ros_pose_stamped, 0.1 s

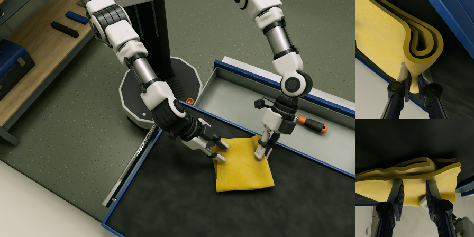R 820 54 1000, 37 57 -73, -84 55 0, 29. L 860 168 995, 48 -50 -72, 15 85 -50, 9. Camera 1087 -117 1766, -47 9 -88, 28 96 -5
right_pose: {position: {x: 0.8195, y: 0.0536, z: 0.9997}, orientation: {x: -0.443, y: 0.818, z: 0.177, w: 0.322}}
right_gripper: {position: 0.0286}
left_pose: {position: {x: 0.8599, y: 0.1676, z: 0.9952}, orientation: {x: 0.003, y: 0.926, z: -0.271, w: 0.262}}
left_gripper: {position: 0.0089}

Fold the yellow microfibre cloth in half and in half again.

right_pose: {position: {x: 0.8190, y: 0.0540, z: 0.9932}, orientation: {x: -0.443, y: 0.818, z: 0.177, w: 0.321}}
right_gripper: {position: 0.0246}
left_pose: {position: {x: 0.8597, y: 0.1677, z: 0.9954}, orientation: {x: 0.003, y: 0.926, z: -0.271, w: 0.262}}
left_gripper: {position: 0.0052}
